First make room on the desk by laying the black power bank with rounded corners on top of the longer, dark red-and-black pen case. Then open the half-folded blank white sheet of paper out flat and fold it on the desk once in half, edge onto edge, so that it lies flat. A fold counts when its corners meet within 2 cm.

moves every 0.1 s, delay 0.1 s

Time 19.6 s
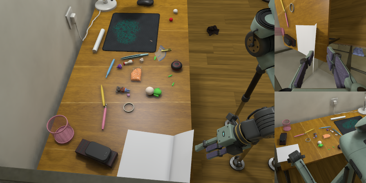C553 R542695337443582506582557491040e638706361

hold
R487508497501503507500
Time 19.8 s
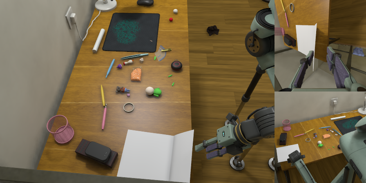C553 R542695337443582506581557491040e638706361

R475515495502506513500
R471516497503506512500
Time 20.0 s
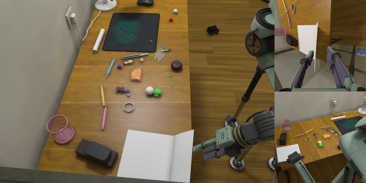C553 R539697336438578508577563489040e637708361

R473512499502504509496
R476507502500502505500e490506502
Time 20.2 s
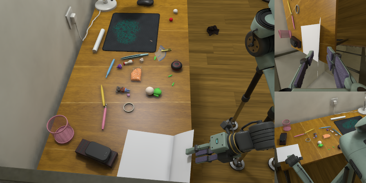C553 R531701335432572513570570487039e633714364

R480505503500500502490
R489504502500500500500
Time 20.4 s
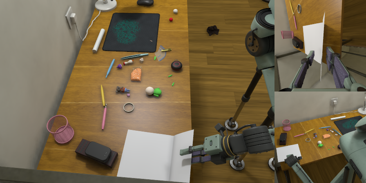C553 R527702336431571514569571487033e631714364

R498503500500500500487
R503503499
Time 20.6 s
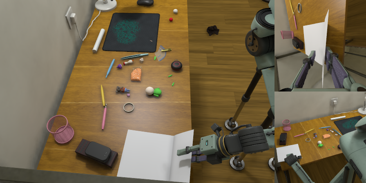C553 R526703336431571514570571487026e630714364

R503503500500500500484
R502503500
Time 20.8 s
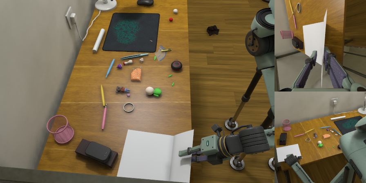C553 R526703336431571514569571487019e631715364

R502502499
R502501500
